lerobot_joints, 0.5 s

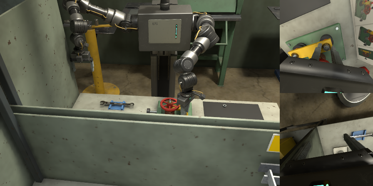R joints -14 120 4 121 -65 18 130, 362 -519 204, 0 0 -100, 0 100 0, 110. L joints 102 -2 -129 52 -64 34 22, 661 112 114, 0 0 -100, 82 -58 0, 31. Torso joints 730. Camera 1691 -22 1019, -80 -8 -60, -7 100 -4
{"right_j1.pos": -14.2, "right_j2.pos": 119.7, "right_j3.pos": 3.8, "right_j4.pos": 120.8, "right_j5.pos": -64.5, "right_j6.pos": 18.4, "right_j7.pos": 129.8, "right_grip.pos": 100, "left_j1.pos": 102.0, "left_j2.pos": -2.3, "left_j3.pos": -129.4, "left_j4.pos": 51.5, "left_j5.pos": -64.3, "left_j6.pos": 33.5, "left_j7.pos": 22.2, "left_grip.pos": 28, "t1.pos": 729.6}

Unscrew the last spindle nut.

{"right_j1.pos": -14.2, "right_j2.pos": 119.7, "right_j3.pos": 3.9, "right_j4.pos": 120.8, "right_j5.pos": -64.5, "right_j6.pos": 18.5, "right_j7.pos": 129.8, "right_grip.pos": 100, "left_j1.pos": 102.4, "left_j2.pos": -2.4, "left_j3.pos": -130.4, "left_j4.pos": 52.2, "left_j5.pos": -63.2, "left_j6.pos": 34.1, "left_j7.pos": -46.8, "left_grip.pos": 28, "t1.pos": 729.6}
